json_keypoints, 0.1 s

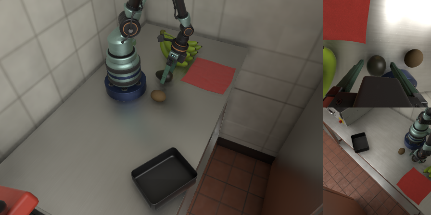R 144 109 32, -25 -19 -95, 3 -98 19, 80. Camera 501 -679 759, -30 61 -73, 90 44 0
{"arm": {"points": [173.6, 131.8, 145.6, 142.4, 158.1, 22.2, 144.9, 60.0, 41.1]}}

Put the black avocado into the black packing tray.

{"arm": {"points": [171.4, 131.0, 139.3, 140.4, 157.4, 15.9, 143.0, 59.2, 34.7]}}
